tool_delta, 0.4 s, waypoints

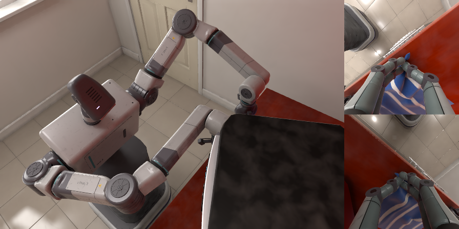R 114 940 517, 6 100 4, -4 -3 100, 0, tips 0 -7 146, 12 3 147, -12 2 147. L 232 940 662, -2 100 -1, 99 2 15, 0, tips 0 9 146, 12 -1 147, -12 -2 147. Camera 1868, -7 78 62, 100 9 0

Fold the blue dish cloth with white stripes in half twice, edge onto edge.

R500500503500500500500t500528483i500478488m500479488 L501499505501500500501t500473483i500521488m500521488
